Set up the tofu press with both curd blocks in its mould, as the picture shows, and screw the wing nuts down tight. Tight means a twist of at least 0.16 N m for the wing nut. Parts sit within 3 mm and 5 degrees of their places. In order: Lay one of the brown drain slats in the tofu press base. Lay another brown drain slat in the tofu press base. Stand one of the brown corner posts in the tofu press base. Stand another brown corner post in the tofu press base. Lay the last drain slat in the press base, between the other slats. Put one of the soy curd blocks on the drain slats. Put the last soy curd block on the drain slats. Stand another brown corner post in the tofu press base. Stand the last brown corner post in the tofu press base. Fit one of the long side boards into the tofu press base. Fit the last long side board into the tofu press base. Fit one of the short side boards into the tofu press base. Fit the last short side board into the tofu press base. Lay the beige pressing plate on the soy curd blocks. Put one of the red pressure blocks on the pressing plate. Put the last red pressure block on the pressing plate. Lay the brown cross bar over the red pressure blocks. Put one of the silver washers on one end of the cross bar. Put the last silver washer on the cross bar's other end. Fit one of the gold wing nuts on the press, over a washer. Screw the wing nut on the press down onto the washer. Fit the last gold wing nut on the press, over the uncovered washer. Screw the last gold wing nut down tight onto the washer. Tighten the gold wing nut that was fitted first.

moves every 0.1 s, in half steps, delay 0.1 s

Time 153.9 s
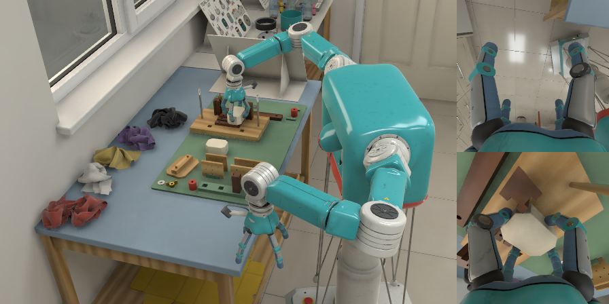C534 R490784731500600500466500406075t500451623i533500623m500539623r466500623e558715754 L505749507500600500446500584126t500573623i573500623m500427623r427500623e565700467

R503502499i491498498r510498498
R503502499i491498498r510498498
R503502499i491498498r510498498
R502496501i491498498r510498498
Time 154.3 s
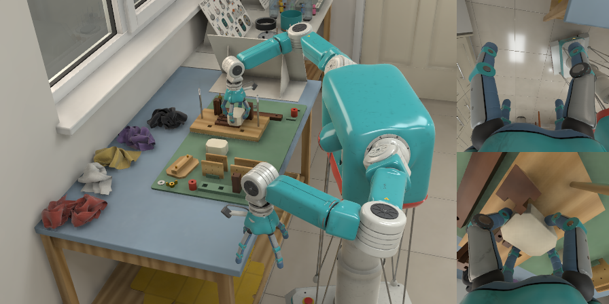C534 R491785731500600500466500406075t500451623i533500623m500539623r466500623e557715754 L505749507500600500446500584126t500573623i573500623m500427623r427500623e565700467

Ri491498498r510498498
Ri491498498r510498498
Ri491498498r510497498
Ri491497498r510497498
Ri491497498r510497498
Ri491498498m500487497r509498498
R500498500t500505500i496499499m500494499r505499499
Rt500499500i501500500m500500501r499500500
R501496498t500498500i502500500m500501500r498500500
Rt500497500i503500500m500503500r497500500
Rt500497500i504500500m500504500r496500500
Rt500492500i513500500m500511500r487500500
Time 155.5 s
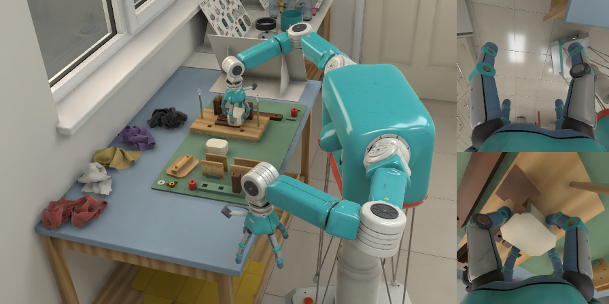C534 R490785731500600500466500406081t500448623i536500623m500542623r463500623e557715754 L505749507500600500446500584126t500573623i573500623m500427623r427500623e565700467

Rt500488500i522500500m500516500r478500500
Rt500492500
Rt500499500
Rt500503500
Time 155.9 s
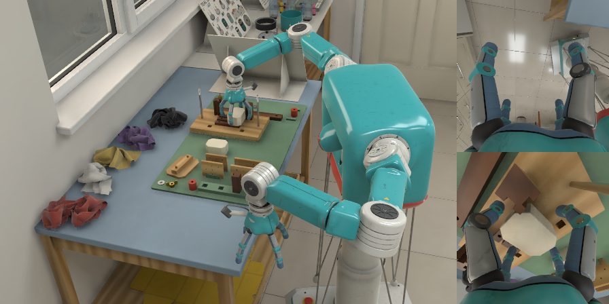C534 R490785730500600500466500406106t500438623i556500623m500557624r443500623e557715754 L505749507500600500446500584126t500573623i573500623m500427623r427500623e565700467

Rt500503500
hold
Ri501500500
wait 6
R502492501
R502486501
R502480501
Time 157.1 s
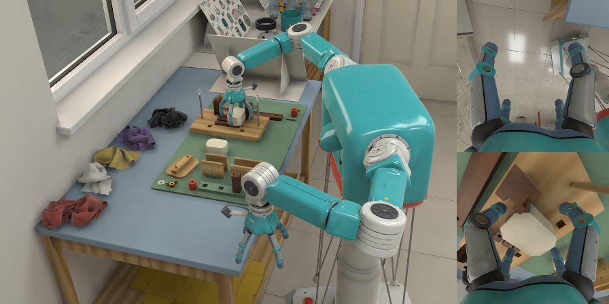C534 R491784731500600500466500406104t500441623i558500623m500558623r441500623e558715754 L505749507500600500446500584126t500573623i573500623m500427623r427500623e565700467

R502476501
R502472501
R500468500
R499470497
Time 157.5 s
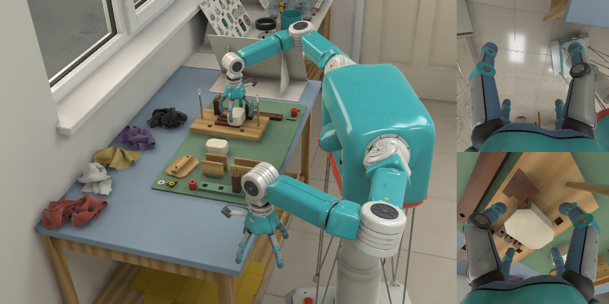C534 R491779731500600500466500406104t500441623i558500623m500558623r441500623e558712754 L505749507500600500446500584126t500573623i573500623m500427623r427500623e565700467

R496472494
R494476489
R493480482
R491486476
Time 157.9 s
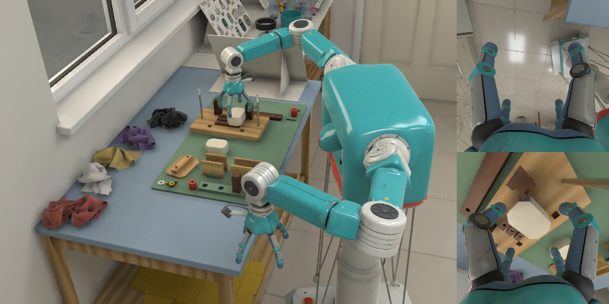C534 R489774729500600500466500406104t500441623i558500623m500558623r441500623e557712753 L505749507500600500446500584126t500573623i573500623m500427623r427500623e565700467

R487492475500502500500
R486496477500510500500
R486498477500520500500
R489498476500530500500
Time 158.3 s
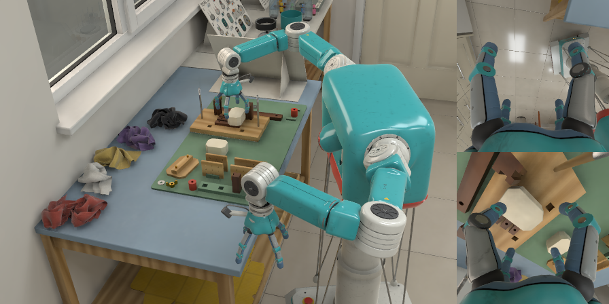C534 R486773723500600500461500408104t500441623i558500623m500558623r441500623e552714752 L505749507500600500446500584126t500573623i573500623m500427623r427500623e565700467

R489498476500534500500
R488498473500536500500
R488498473500536500500
R490498474500536500500
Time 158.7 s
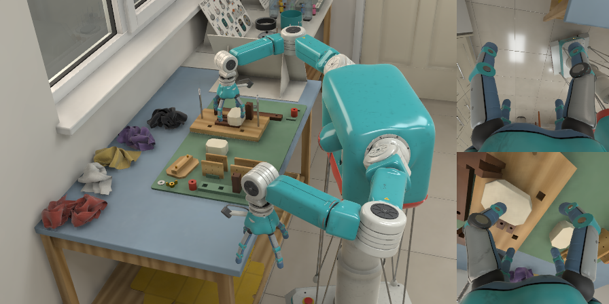C534 R484774718500600500439500421104t500441623i558500623m500558623r441500623e548717750 L505749507500600500446500584126t500573623i573500623m500427623r427500623e565700467

R490496474502536501500
R489498476500536500500
R489498476500536500500
R489498476500536500500
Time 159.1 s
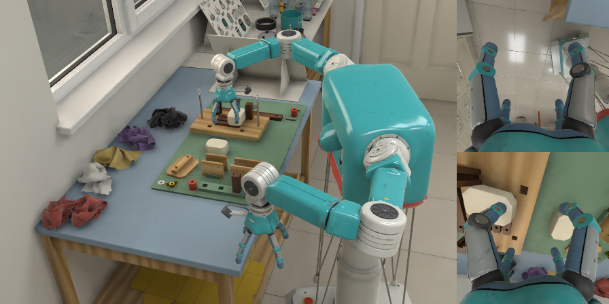C534 R481774712500600500419500441104t500441623i558500623m500558623r441500623e543720747 L505749507500600500446500584126t500573623i573500623m500427623r427500623e565700467

R487496475499536502500
R487496475499536502500
R488496477500532500500
R495498487500520500500
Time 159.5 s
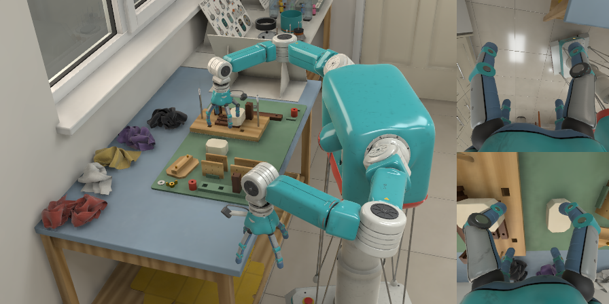C534 R478774707500600500406500465104t500441623i558500623m500558623r441500623e539722744 L505749507500600500446500584126t500573623i573500623m500427623r427500623e565700467

hold
R502496501
R500496500500500500500
R500496500
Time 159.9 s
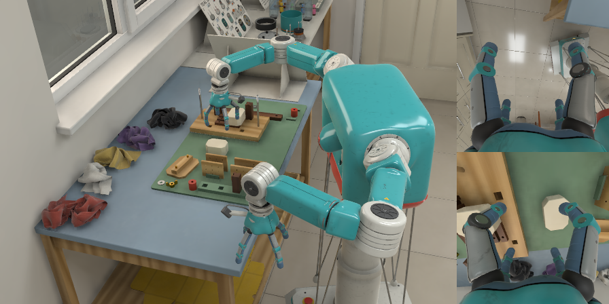C534 R477774706500600500405500470104t500441623i558500623m500558623r441500623e539722744 L505749507500600500446500584126t500573623i573500623m500427623r427500623e565700467

R501496498500502500500
R496496489500516500500
R492496479500528500500
R489498476500534500500
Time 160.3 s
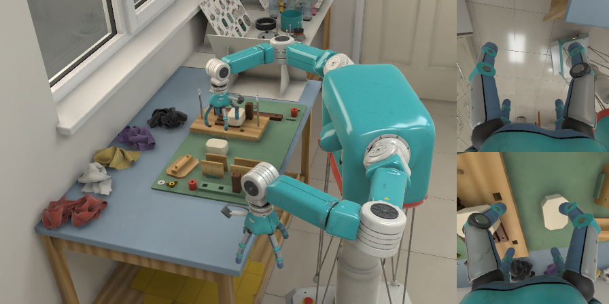C534 R476774704500600500402500478104t500441623i558500623m500558623r441500623e537723743 L506749507500600500446500584126t500573623i573500623m500427623r427500623e565700467

R489500476500536500500e482502486
R489500476500538500500
R490500474500536500500
R490500474502536501500
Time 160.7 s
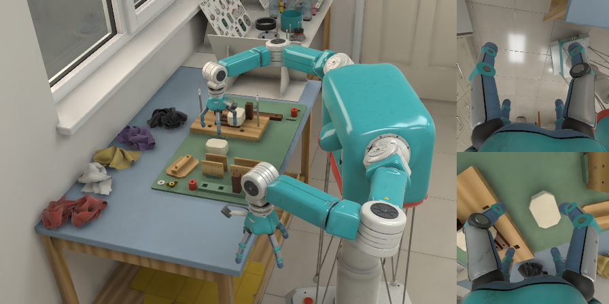C534 R473774698500600500400500506104t500441623i558500623m500558623r441500623e533724739 L505749507500600500446500584126t500573623i573500623m500427623r427500623e565700466

R489502476502534501500
R492510479500526500500
R496518485500516500500
R499522493499508502500
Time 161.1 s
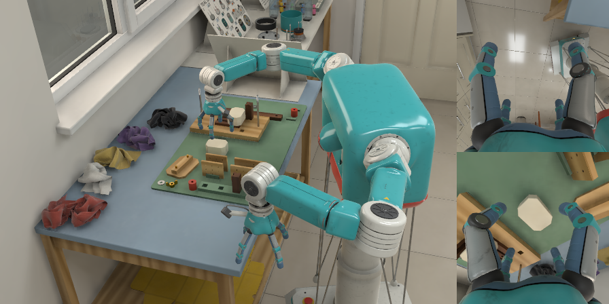C534 R471777694501600501404500528104t500441623i558500623m500558623r441500623e529727736 L505749507500600500446500584126t500573623i573500623m500427623r427500623e565700466

R500518500
R502514501
R502510501
R499510502
